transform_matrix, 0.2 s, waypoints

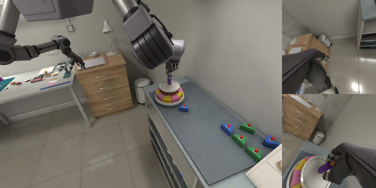R 303 -374 193, -1 -2 -100, 89 45 -2, 29, tips 15 25 124, 22 68 125, 5 68 125, -11 40 66, -27 38 59. L 167 305 212, -33 4 -94, -94 5 34, 96, tips 15 12 123, 26 -105 124, 5 -106 125, -16 -106 122, -40 -102 103. Base. Camera -419 -599 604, 69 43 -58, 46 -88 -11
right matrix: -0.451 0.892 -0.013 0.303 0.892 0.451 -0.018 -0.374 -0.010 -0.020 -1.000 0.193; gripper: 0.029; thumb: 0.015 0.025 0.124; index: 0.022 0.068 0.125; middle: 0.005 0.068 0.125; ring: -0.011 0.040 0.066; little: -0.027 0.038 0.059
left matrix: -0.061 -0.940 -0.335 0.167 -0.998 0.050 0.041 0.305 -0.022 0.336 -0.941 0.212; gripper: 0.096; thumb: 0.015 0.012 0.123; index: 0.026 -0.105 0.124; middle: 0.005 -0.106 0.125; ring: -0.016 -0.106 0.122; little: -0.040 -0.102 0.103
base: 0.000 0.000 0.000

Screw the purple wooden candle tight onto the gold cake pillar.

right matrix: -0.797 0.604 -0.006 0.303 0.604 0.797 -0.010 -0.375 -0.001 -0.012 -1.000 0.195; thumb: 0.015 0.024 0.124; middle: 0.005 0.069 0.125; little: -0.027 0.038 0.060
left matrix: -0.061 -0.940 -0.334 0.167 -0.998 0.050 0.042 0.305 -0.023 0.336 -0.942 0.212
